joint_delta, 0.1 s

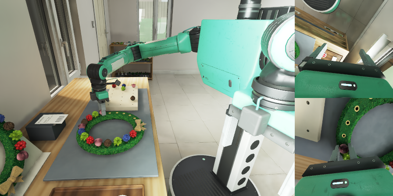R joints 72 40 -81 91 76 -87 37, 629 -223 58, 0 0 -100, -21 98 1, 28. L joints 85 82 -71 127 -82 102 -135, 417 401 253, 0 0 -100, 0 100 0, 110. Torso joints 606. Base. Camera 677 544 485, -32 -84 -43, -94 35 1

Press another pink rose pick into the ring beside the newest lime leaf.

R501499499500498497501472 B500500500
